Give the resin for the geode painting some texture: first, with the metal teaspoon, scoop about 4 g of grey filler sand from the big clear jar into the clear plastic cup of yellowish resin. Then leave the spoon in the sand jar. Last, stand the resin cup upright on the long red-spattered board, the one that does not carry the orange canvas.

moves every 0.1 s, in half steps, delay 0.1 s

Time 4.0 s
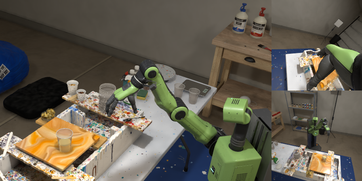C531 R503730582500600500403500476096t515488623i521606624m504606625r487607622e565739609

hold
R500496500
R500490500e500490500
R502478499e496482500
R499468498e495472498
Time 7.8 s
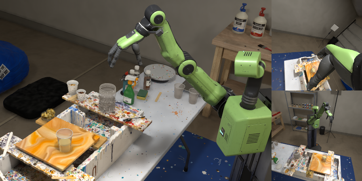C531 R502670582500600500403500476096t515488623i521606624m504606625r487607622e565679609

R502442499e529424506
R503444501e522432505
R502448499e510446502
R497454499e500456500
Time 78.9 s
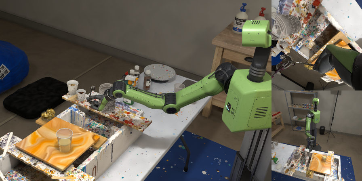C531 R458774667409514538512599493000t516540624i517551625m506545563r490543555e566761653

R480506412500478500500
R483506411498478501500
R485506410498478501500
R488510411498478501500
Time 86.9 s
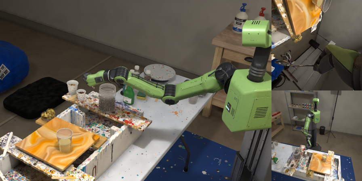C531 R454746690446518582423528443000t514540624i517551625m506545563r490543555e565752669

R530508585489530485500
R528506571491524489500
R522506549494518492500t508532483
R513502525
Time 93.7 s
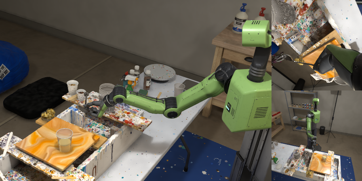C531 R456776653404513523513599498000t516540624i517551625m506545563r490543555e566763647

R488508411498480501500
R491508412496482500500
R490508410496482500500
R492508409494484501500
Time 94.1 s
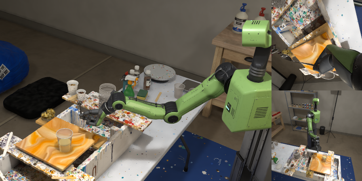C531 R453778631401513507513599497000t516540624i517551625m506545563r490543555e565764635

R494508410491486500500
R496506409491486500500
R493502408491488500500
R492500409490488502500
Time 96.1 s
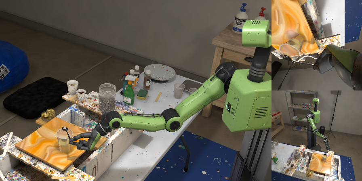C531 R447778587401505487507598481000t516540624i517551625m506545563r490543555e562758614

R489490496480512509500
R489488494475514512500
R489484496473514512500
R490482498473514512500
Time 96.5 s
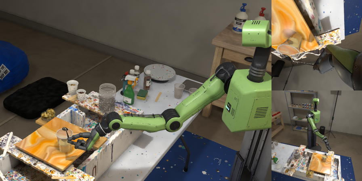C531 R445776587400498494499595468000t516540624i517551625m506545563r490543555e562758613

R489482501471514513500
R492482502471514513500
R493482503471512513500
R493482503471512513500
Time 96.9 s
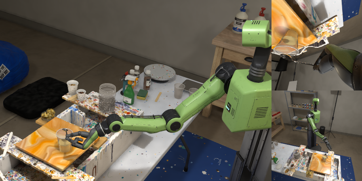C531 R443771587401488508485584447000t516540624i517551625m506545563r490543555e563759613

R494482505470510511500
R495482504470510511500
R496482506470508511500
R497482508470508511500
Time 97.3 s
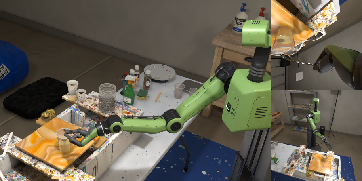C531 R442768589403483517475570433000t516540624i517551625m506545563r490543555e564760614

R498482510471508513500
R498482510469506514500
R501484511468506512500
R501484513468504512500
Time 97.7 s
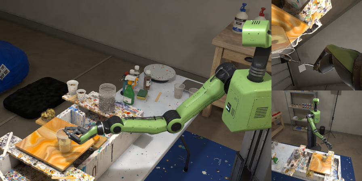C531 R441764591406479527466551421000t516540624i517551625m506545563r490543555e565761615

R503486516471504513500
R504486518471502513500
R506486517469502514500
R507486516468500512500
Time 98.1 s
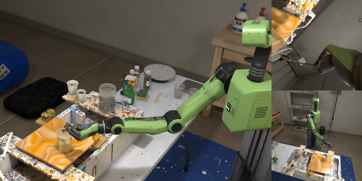C531 R442761595409478535460528413000t515540624i517551625m506545563r490543555e566763617

R507488515474500510500
R504490509482500508500
R502496505
hold
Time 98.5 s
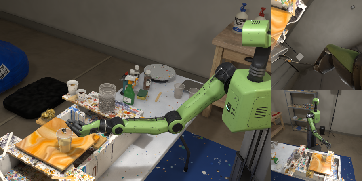C531 R443758598410479539459508409000t515540624i517551625m506545563r490543555e567765619

hold
hold
hold
hold
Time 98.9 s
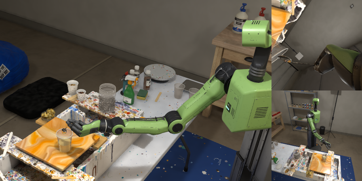C531 R443758598410479539459507409000t515540624i517551625m506545563r490543555e567765619

hold
R499488516500502500500
R497476537500504500500
R496466563499506498500
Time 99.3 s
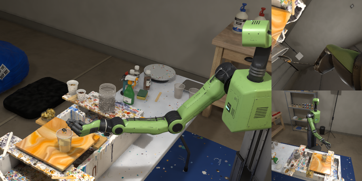C531 R443757600411479540458507410000t515540624i517551625m506545563r490543555e567765621

R500464581500508496500
R503468593501510493500
R507474596502512490500
R507476598502512490500
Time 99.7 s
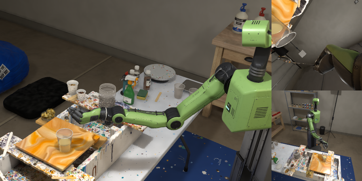C531 R443751615412481544454509412000t515540624i517551625m506545563r490543555e567766629

R509480597502514490500
R512482598503514488500
R512480598502516486500
R512482598500518487500
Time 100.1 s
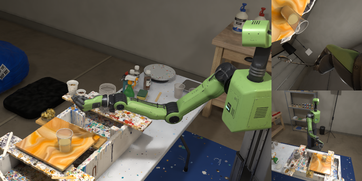C531 R445747638416488553446516418000t515540624i517551625m506545563r490543555e567765645

R512484598500518485500
R512488598500520485500
R512490598499522483500
R514494599499524483500
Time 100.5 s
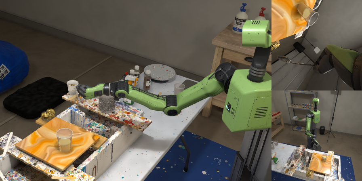C531 R448744659423498564437522425000t515540624i517551625m506545563r490543555e567761656

R516494598497524484500
R520496596496526482500
R522498596494526483500
R524500595493528484500
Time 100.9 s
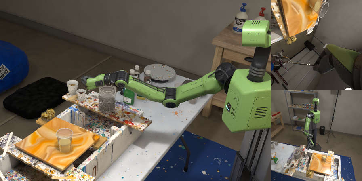C531 R452744680436509576428530437000t515540624i517551625m506545563r490543555e566755665

R525502594491530484500
R528506590490530483500
R532510584490528483500
R528510566492524486500
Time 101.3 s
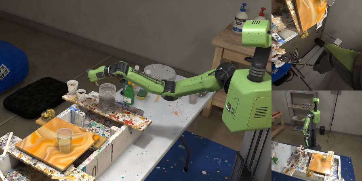C531 R457746698452519586421534449000t515540624i517551625m506545563r490543555e565750670

R523510545493518490500
R513506523
hold
hold
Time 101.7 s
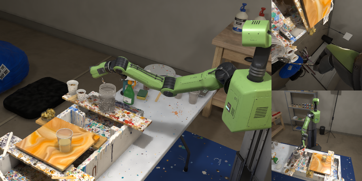C531 R461748709465527590418538457000t515540624i517551625m506545563r490543555e564747674

hold
R503512501497502499500
R503526503496504500500
R505546502495504498500
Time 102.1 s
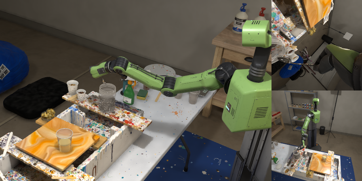C531 R462750709466528590418538458000t515540624i517551625m506545563r490543555e565748674

R510558502495502498500
R513564505498502496500
R517562508500500496500
R519558507
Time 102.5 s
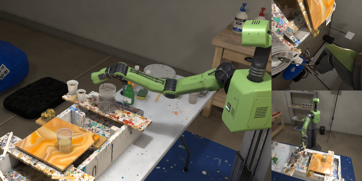C531 R464760710468531590418538458000t515540624i517551625m506545563r490543555e568751674

R519554507501500497500
R516544506501498497500
R514538502
R512528501
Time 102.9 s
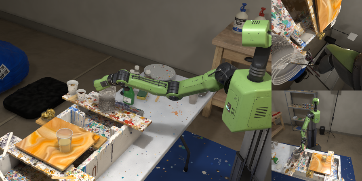C531 R467772712468531589419540457000t515540624i517551625m506545563r490543555e572754676

R510520502
R507514501501500502500
R504510500
hold
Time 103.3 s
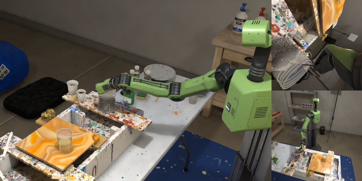C531 R470776712468531589419540457000t515540624i517551625m506545563r490543555e575756677

hold
hold
Rt504526488i505473485
Rt502510497i502489496
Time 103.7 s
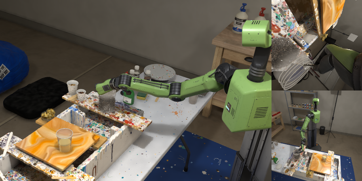C531 R470777712467531589419539457000t515540624i517551625m506545563r490543555e576756677

Rt500499500i500501500
Rt500498500i499502500
Rt500497500i499503500
Rt500497500i499503500
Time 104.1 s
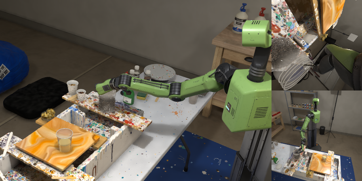C531 R470777712467531589419539457000t515538625i517553626m506545563r490543555e576756677

Rt500489500i499512500m500501503r500498504
Rt500491500m500499507r500497506
Ri499509500m500499504r500498507
Rm500499506r500499506
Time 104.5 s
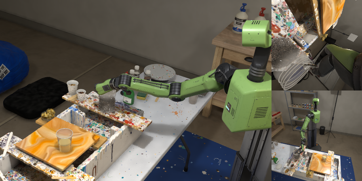C531 R470777712467531589419539457010t515529625i516563625m506545567r490541559e576756677

Rm500499504r500500504
Rm500499504r500500503
Rm500500502
Rm500500502
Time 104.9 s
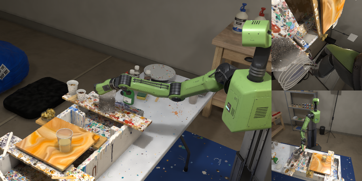C531 R470777712467531589419539457013t515527624i515567626m506543572r490540565e576756677

hold
hold
hold
hold
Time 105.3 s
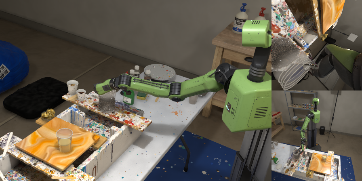C531 R470777712467531589419539457013t515527624i515567626m506543574r490540566e576756677

hold
hold
hold
hold
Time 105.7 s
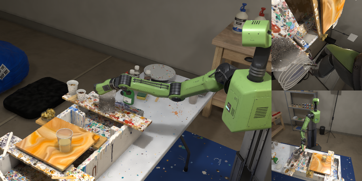C531 R470777712467531589419539457013t515527624i515567626m506543574r490540566e576756677

hold
hold
hold
R503494492497502503500t500494500i500506500
